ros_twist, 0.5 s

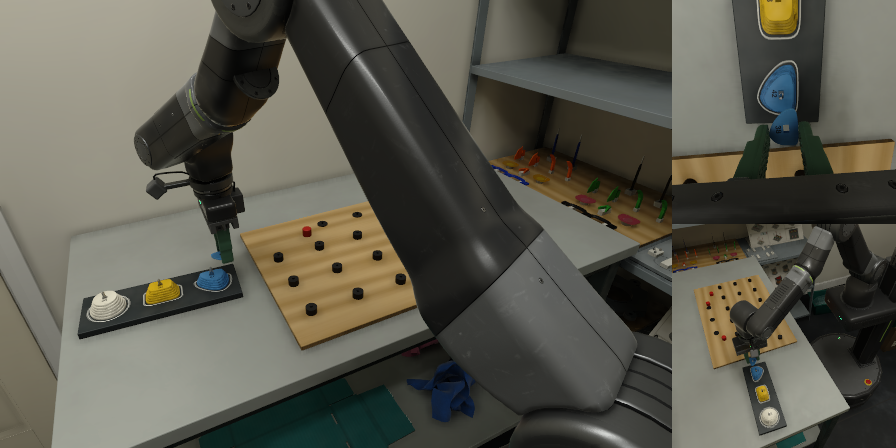R 642 207 76, 0 0 -100, 100 6 0, 28. Base. Camera -32 250 519, 80 -31 -52, -37 -93 -2

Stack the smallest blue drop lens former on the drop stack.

twist: {linear: {x: -0.009, y: 0.043, z: -0.019}, angular: {x: -0.01, y: 0.00, z: -0.10}}
gripper: {position: 0.023}
cmd_vel: {linear: {x: 0.000, y: 0.000}, angular: {z: 0.000}}
